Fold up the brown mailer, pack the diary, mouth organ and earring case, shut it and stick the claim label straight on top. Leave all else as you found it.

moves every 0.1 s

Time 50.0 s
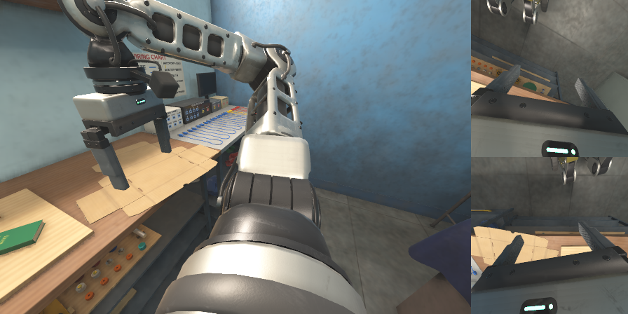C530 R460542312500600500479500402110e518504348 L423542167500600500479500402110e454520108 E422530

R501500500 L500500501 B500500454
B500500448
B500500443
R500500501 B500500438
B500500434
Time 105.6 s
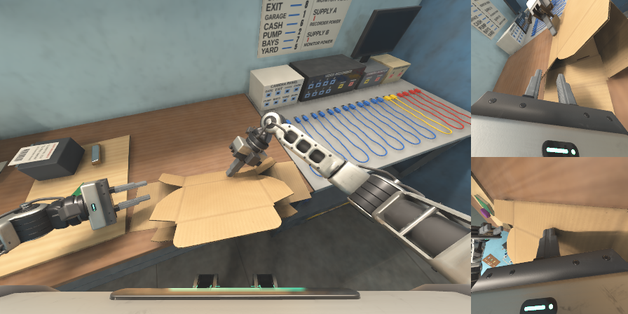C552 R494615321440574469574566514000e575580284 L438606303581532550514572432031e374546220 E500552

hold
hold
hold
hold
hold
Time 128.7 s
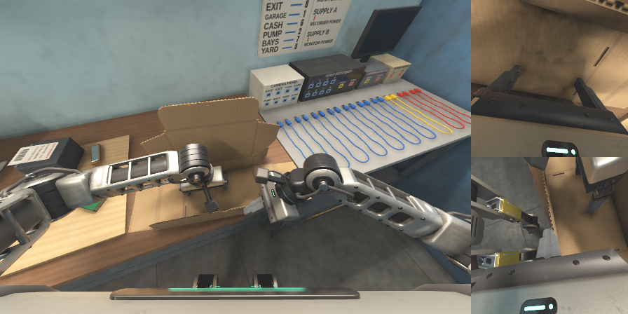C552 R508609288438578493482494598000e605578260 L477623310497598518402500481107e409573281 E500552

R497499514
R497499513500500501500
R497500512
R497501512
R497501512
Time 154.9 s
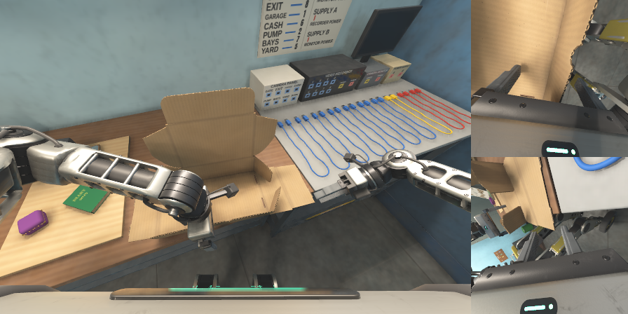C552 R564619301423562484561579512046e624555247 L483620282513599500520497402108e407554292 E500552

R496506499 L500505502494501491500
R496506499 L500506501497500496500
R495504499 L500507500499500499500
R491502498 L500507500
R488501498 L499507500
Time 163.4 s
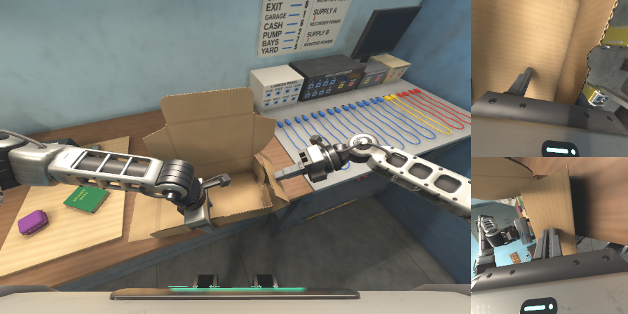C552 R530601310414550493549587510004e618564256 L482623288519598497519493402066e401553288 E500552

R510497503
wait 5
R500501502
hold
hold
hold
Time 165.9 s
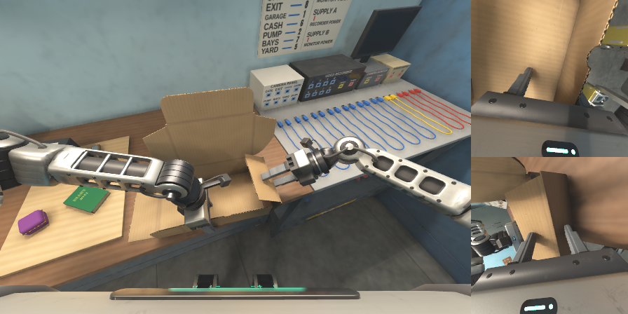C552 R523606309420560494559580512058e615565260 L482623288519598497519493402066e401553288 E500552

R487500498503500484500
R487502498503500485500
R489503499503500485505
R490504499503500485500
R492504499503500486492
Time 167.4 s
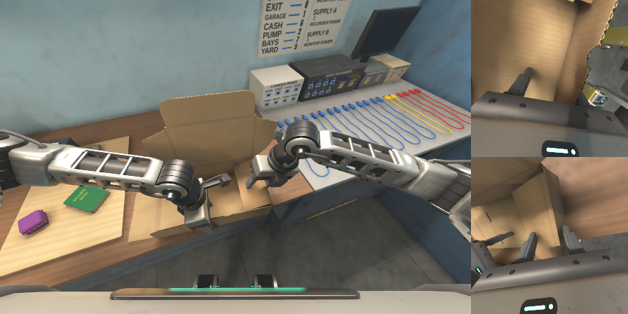C552 R516610308470595504594529519051e599565282 L482623288519598497519493402066e401553288 E500552

R501512500502500487500
R500513499502500489490
R501513500501500491500
R500512499500499493490
R502510500500499495500
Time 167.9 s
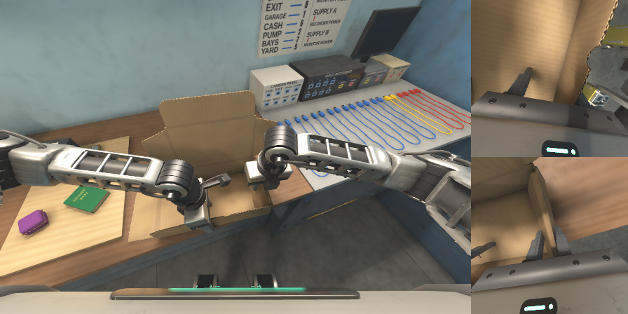C552 R519614309494599510598504519024e592565287 L481623288519598497519493402066e401553289 E500552

R501509499500499497490 L500507500
R502508499
R504509500499500500490
R505510500499500499490
R505511500499500498490
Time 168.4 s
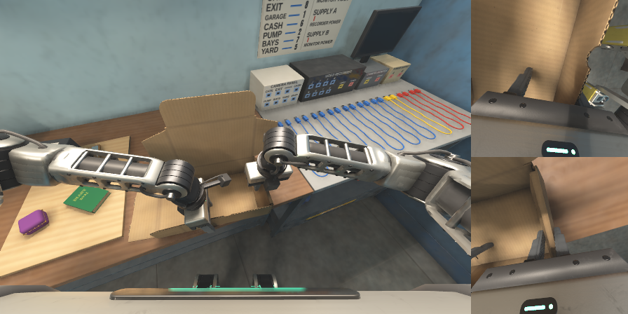C552 R520614309496599511598502520019e592565287 L482623288519598497519493402066e401553289 E500552

R504513500499500497491
R504515500499500497491
hold
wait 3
R504511500
R504506500
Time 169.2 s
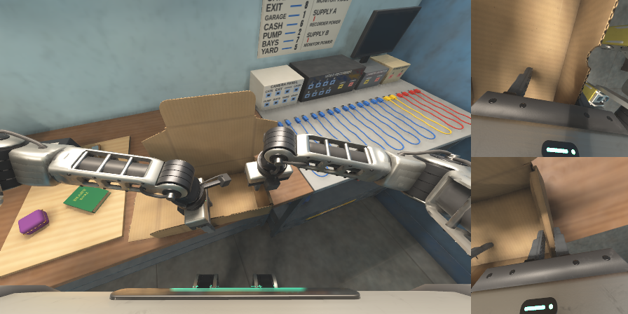C552 R520614309496599511598502520018e593565287 L482623288519598497519494402066e401553289 E500552

R504503500
R504500500e500495503
R504499500
R503499500
R502499500500500498492
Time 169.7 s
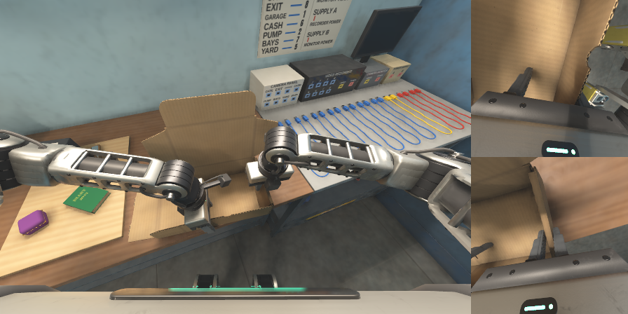C552 R520614309496599510598502520016e593564287 L482623288519598497519493402066e401553288 E500552

R502500500500500498492
R502500500499500498493
R501500500499500497493
R501500500500500498494
R501500500500500499494
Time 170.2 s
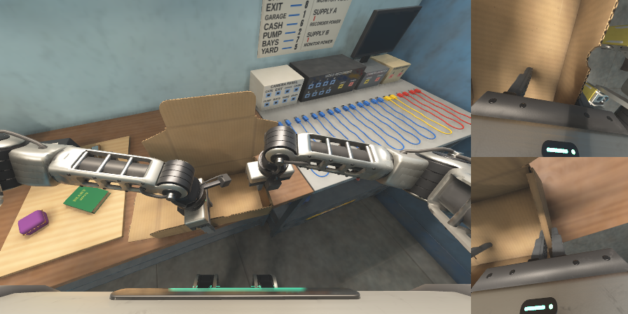C552 R521614309497599511598501520009e593564287 L482623288519598497519493402066e401553288 E500552

R499501500499500499495
hold
hold
R500504500
R500507500
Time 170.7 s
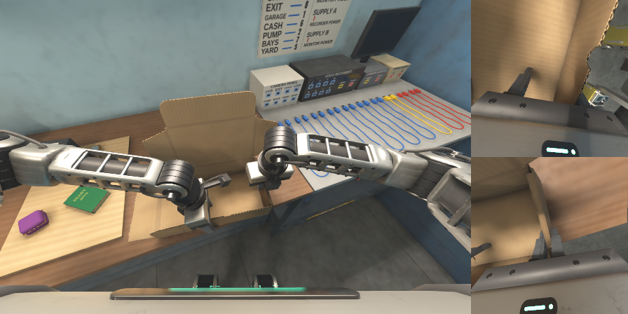C552 R521614309498599511598500520009e593564288 L482623288519598497519493402066e401553288 E500552

R500510500
R500512500
R500515500
R500516500
R500517500499500500500
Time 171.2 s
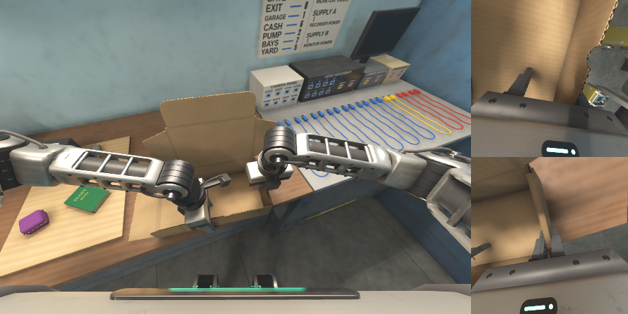C552 R521614309498599511598499520009e592564288 L482623288519598497519494402066e401553289 E500552

hold
hold
hold
R500511500
R500507500
R500503500
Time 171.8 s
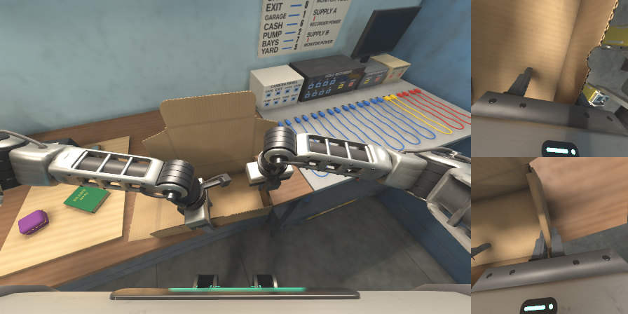C552 R521614309498599511598499520009e592564288 L482623288519598497519493402066e401553288 E500552

R499501500499500500514
R497500499499500500513
R495500499
R496501500
hold
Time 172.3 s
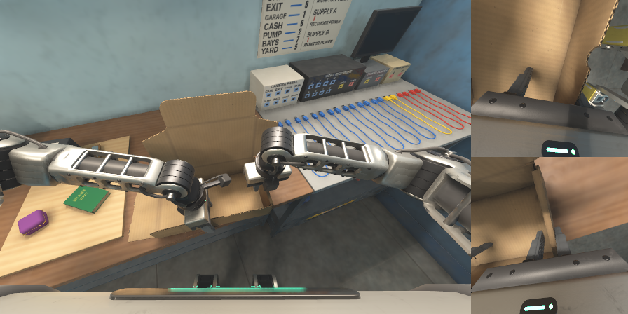C552 R520614308499599510598499520022e591564288 L482623288519598497519493402066e401553288 E500552

hold
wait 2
R502507501
R505513502
R504516502
R501514501
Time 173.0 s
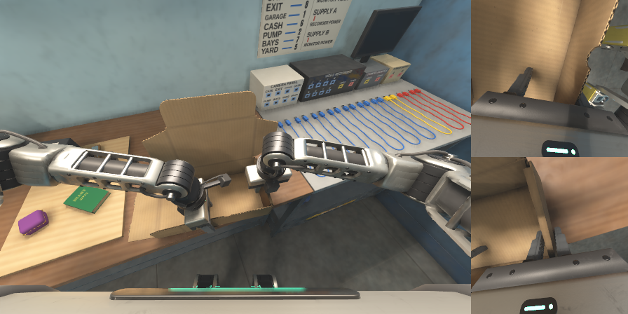C552 R521619309498599510598500520022e592566287 L482623288519598497519493402066e401553288 E500552

R501509500
hold
hold
R500500501500500500478
hold
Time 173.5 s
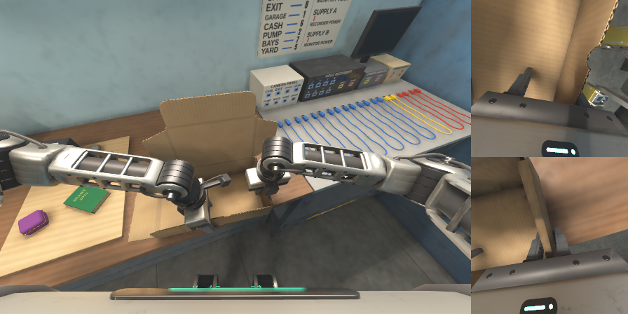C552 R521621308498599510598500520011e592566286 L482623288519598497519493402066e401553288 E500552

hold
hold
L499506500498500500508
L499501499
L498493499
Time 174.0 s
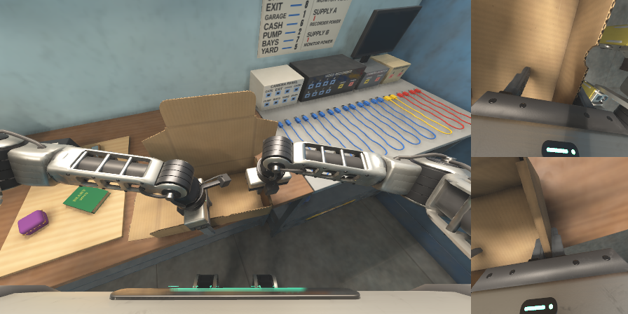C552 R521621308498599510598500520009e592566286 L481622287519598496519492402074e401553288 E500552

L498476499
L498461498e495477505
L497456498
R500501500 L496459499
L498475499
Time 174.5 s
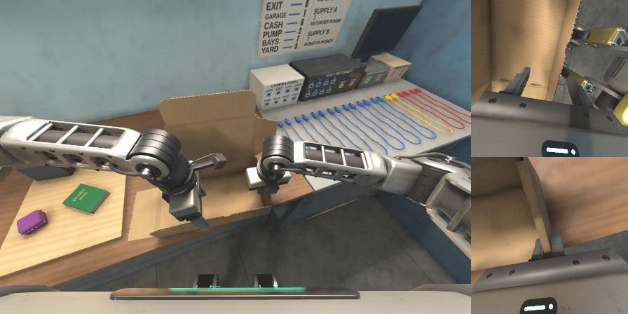C552 R521620308498599510598500520009e593566286 L480601287519598496519492402074e398542289 E500552

hold
L500500500
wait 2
B500500501
R501501501 B499500503
R502501502500501500500 L498501500 B498500506
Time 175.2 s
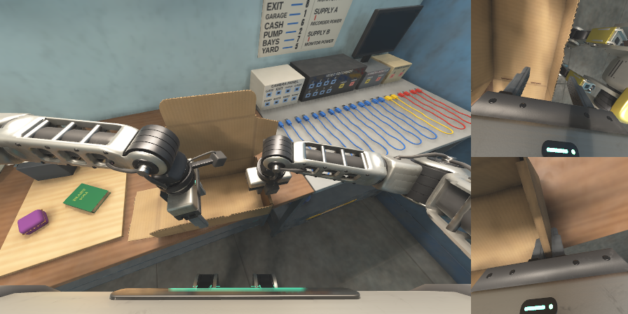C552 R521620308498599510598500520009e592566286 L480601286519598495519492402074e398541289 E500552

R502501502 L497500499500499500500 B497500508
R503501502500501500500 L498500499 B497500511
R504501503500501500500 L498500500500499500500 B496500513
R505501503500502500500 L498501500500499500500 B496500514
R507501503500502500500 L498501499500499500500 B495500516
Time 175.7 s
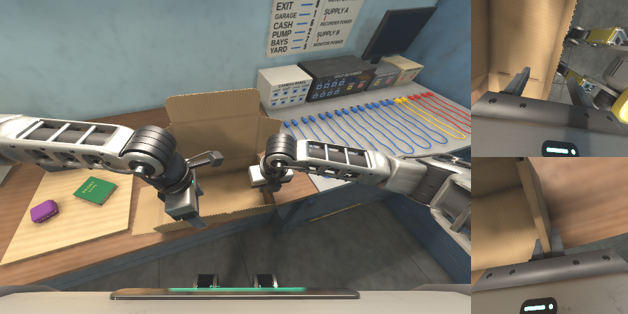C552 R523620310498599510598500518009e594566286 L479601286519598495521492403074e396541287 E500552

R509501503500503500500 L498500499500499500500 B494500518
R510501503500503500500 L498500499 B494500519
R510501503500503500500 L498500499500499500500 B494500520
R511501503500503500500 B494500521
R512501503500504500500 L499500500 B493500522
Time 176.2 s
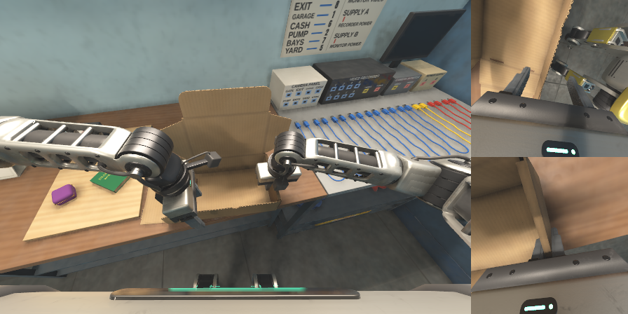C552 R529620312499599510599500512009e598564283 L478601286519598496523491403074e396541287 E500552

R512501503500504500500 L499500500 B493500523
R513501502500504500500 B493499523
R514501502500504500500 B493499523
R514501501500504500500 L500500500 B493500523
R513501501500504500500 B493500523
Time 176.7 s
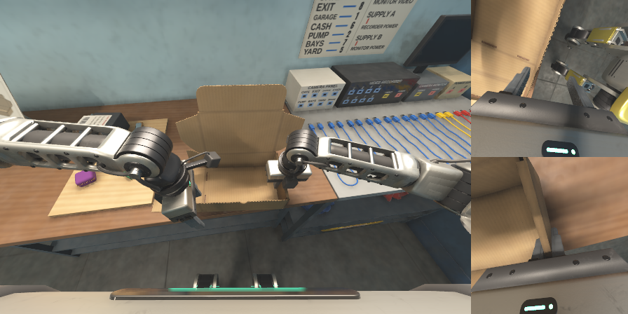C552 R537620313500599510600500503009e603563279 L477601286519598496522491403074e395541287 E500552

R513501501500504500500 B493500522
R512501500500504500500 B494500520
R512501499500504500500 L501500500 B494500519
R512501499500504500500 L501500501 B495500518
R511501499500504500500 L501500501 B495500517
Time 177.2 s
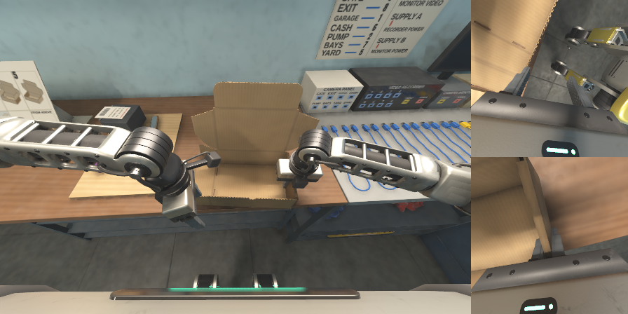C552 R544620313501599510600500495009e608561275 L478601286519598496522491403074e395541287 E500552

R511501499500504500500 L502500501500501500500 B495500515
R510501499500503500500 B496500512
R510501498500503500500 L502500500 B497500510
R509501498500503500500 L502500501500501500500 B498500508
R507501498 L502500501 B498500506
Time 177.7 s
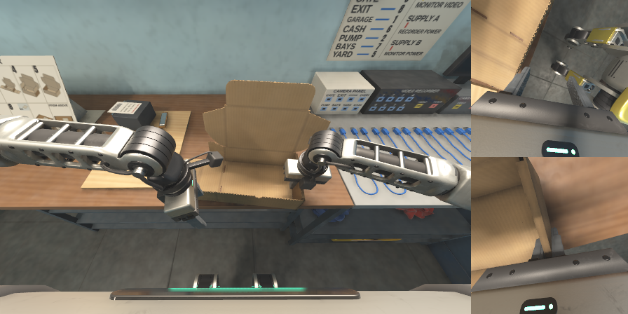C552 R549620312501599510599500489009e612559272 L478601286519598496521491403074e396541288 E500552

R505501498500501500500 L503500501500501500500 B499500504
R505501498500501499500 L503500501
R504501499500501500500 L502500501500501500500
R503501499500501500500 L502501501
R502501499
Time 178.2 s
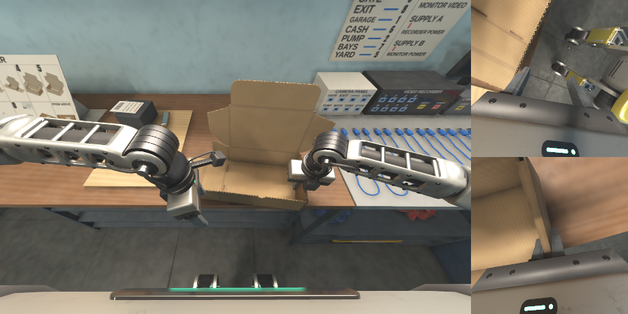C552 R551620311501599510599500487009e613558270 L480601287519598495519492402074e398541289 E500552

hold
hold
R502499499 L494499514501501494486
R505499498500499500500 L488497529503502489471
R508499497500497500500 L485497534503502487500
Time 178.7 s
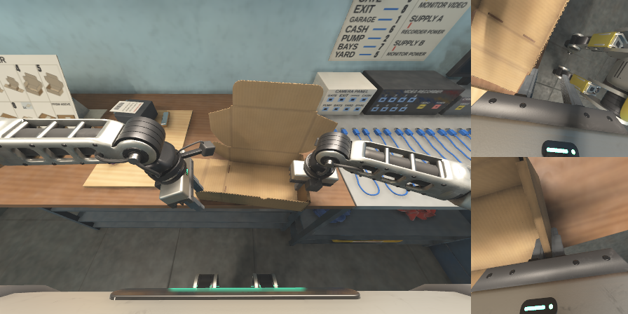C552 R553620311501599510599500487009e614558269 L477600293527596497517492402045e392540284 E500552

R512499496500497500500 L486497534503502486487
R514499496500497500500 L487498534504501486500
R515499496500496500500 L488499534504501486488
R515500496500496500500 L491500535504502487500
R514500496500496501500 L495501535504502487493
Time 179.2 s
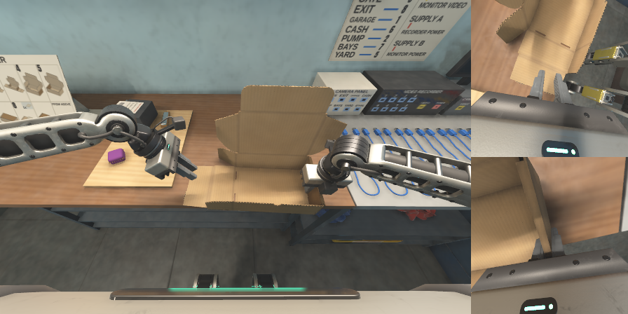C552 R561620308501599510600500495009e619554263 L470600314553585502512495401013e383541272 E500552

R512500496500497500500 L501503535503502487500
R510500496500498500500 L506506535503502488495
R507501497500498500500 L511508535504502488500
R504502499 L513509534504501488500e515515514
R502504500 L515510532503501489500
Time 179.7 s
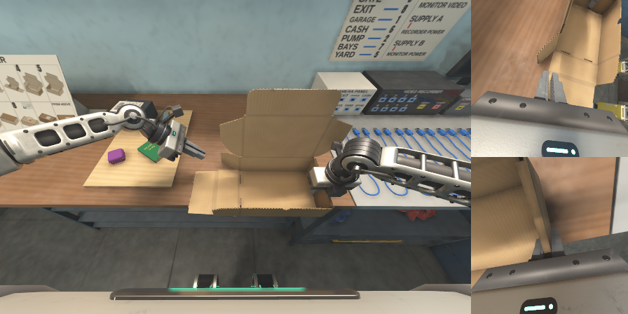C552 R565620307500599510600500499009e622551260 L475603333572570504508498400006e388548277 E500552

R501505500500500500500 L517511530502501491494
L520513527502501493500
L522515522502501495500
L526518515
L529520510
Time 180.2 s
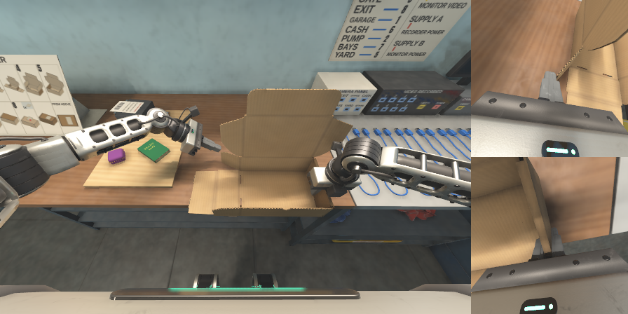C552 R565620307500599510600500499009e622551260 L488612345578562504506500400000e402558286 E500552

L529522506
L526521504
L517512501
L506504500
hold
hold
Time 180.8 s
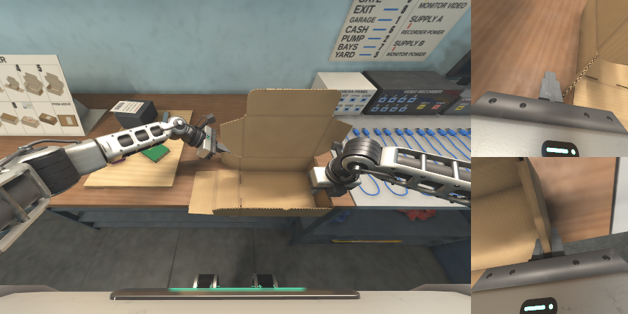C552 R565620307500599510600500499009e622551260 L497619346578562505506500400000e411563290 E500552

L491499490
L482498480
L481498474
L487497473
L493498471
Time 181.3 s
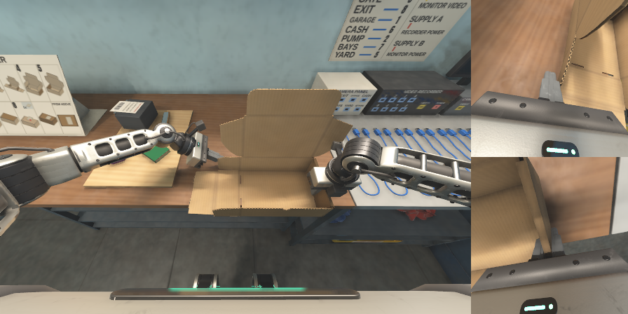C552 R565620307500599510600500499009e622551260 L490618336578562505506500400000e400561283 E500552

L498498470
L503499473500498501500
L507499478500496501500e491491496
L511499480499496501500
L515499482499496502500
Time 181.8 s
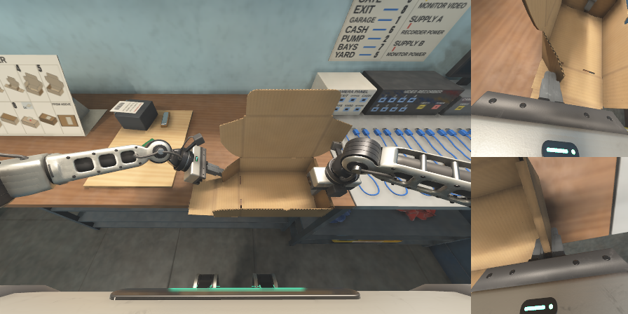C552 R565620307500599510600500500009e622551260 L492617322577563509511500401000e394557279 E500552

L518498484
L520498487499499502500
L520500491499498503500
L520500495500498503500
L517500498500499502500
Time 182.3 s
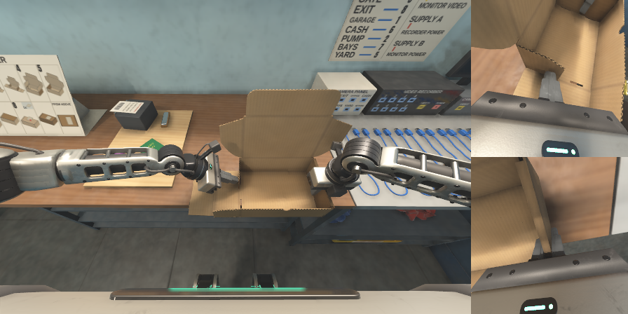C552 R565620307500599510600500500009e622551260 L502616316573567512515501401000e398557284 E500552

L514500500499499502500
L511500501
L506500501
L488500501500501499500
L470500500500501498500e477487487
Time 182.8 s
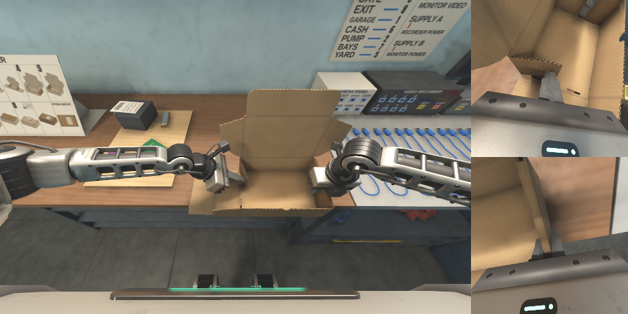C552 R565620307500599510600500499009e622551260 L504616316572568511516500401000e400557285 E500552

L463498496500500498500e472484481
L464495490500499499500e472486477
L466494485500498500500
L470495480500498501500
L477498473500498502500
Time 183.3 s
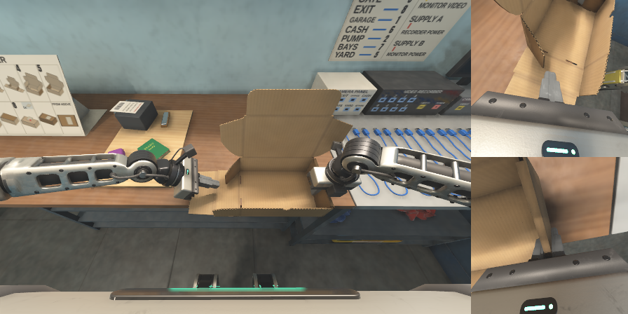C552 R565620307500599510600500499009e622551259 L486614310573567513518500402000e385550272 E500552

L483501467499497502500
L487503464499497501500
L492504464500498501500
L501505464499498501500
L511506467499499501500
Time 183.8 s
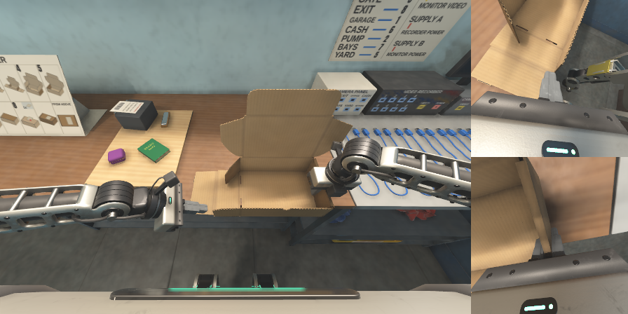C552 R565620307500599510600500499009e622551260 L479615291571569517522501403000e378549258 E500552

L523505479
L530504491
L521503497500499500500e512518510
hold
hold
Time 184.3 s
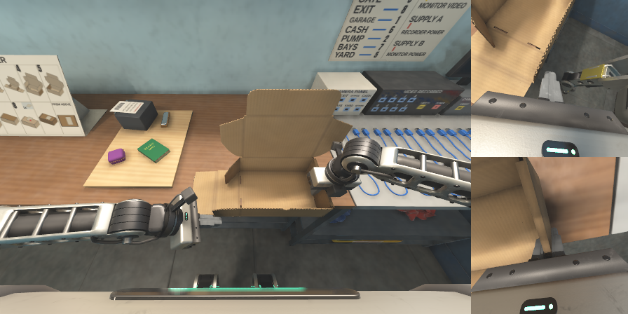C552 R565620307500599510600500499009e622551260 L489617283570569517524500403000e383559260 E500552

hold
L500500513500502500500
L500499525500504500500
L502499527500505501500
L505499524500505500500
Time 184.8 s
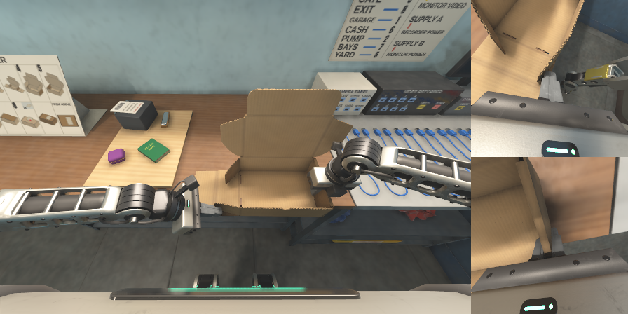C552 R565620307500599510600500498009e622551259 L489617291570570514519500402000e384556266 E500552

L510499522500505500500
L514499521500505500500
L518499518500506500500
L520499515500506500500
L521500510500507500500
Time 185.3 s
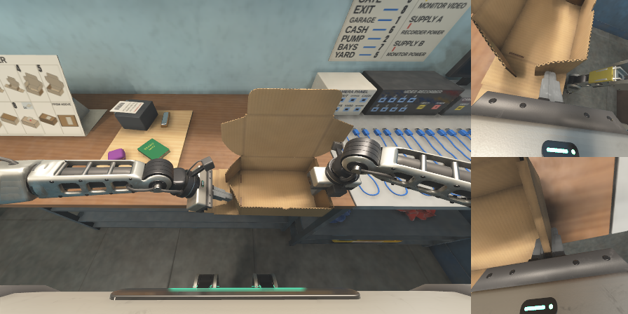C552 R565620307500599510600500498009e622551260 L496616301572569506509500400000e393555279 E500552

L520500507500507500500e518498520
L516500504500506500500
L513500502501506500500
L511501500501505500500
L508501499500503500500
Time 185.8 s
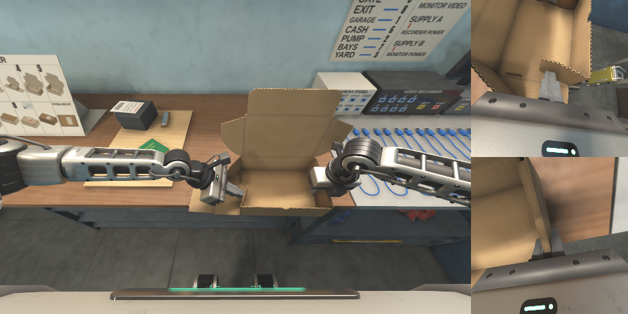C552 R565620307500599510600500498009e622551260 L506616303572569498496501400000e401555287 E500552

L496500500499498500500
L483500501500493500500
L473500496500490500500
R500504499500500500527 L469500492500490500514
R499501499 L471499500500498500508
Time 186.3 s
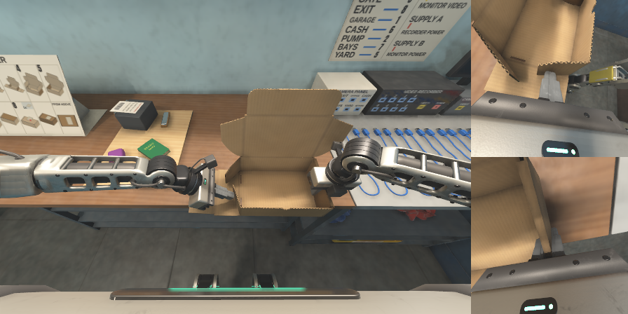C552 R565620307500599510600500499011e622551259 L496616301572569506508500400002e392553279 E500552

R498497499500500500533 L474498511500508501538e489487494
R498481501 L480498516500509500500
R499465501500500500510 L486498516500504499540
R497458500500500501500 L493500513500501500534
R495459501501500502522 L500501508
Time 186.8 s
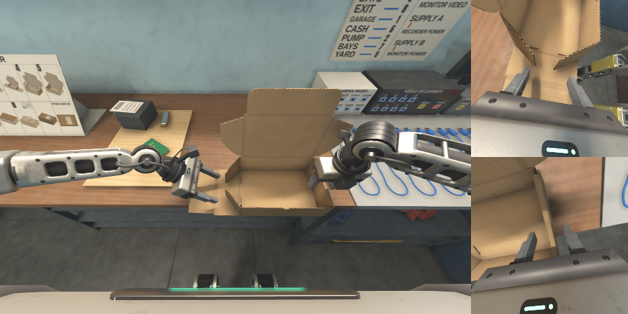C552 R564607307499599511600501499054e623547260 L486615308572569499499500400074e388550276 E500552

R483471502502501507500 L503501504
R469488502503501513520
R461498502503501516500e497504505
R460500502503501516514
R460502503504501516500
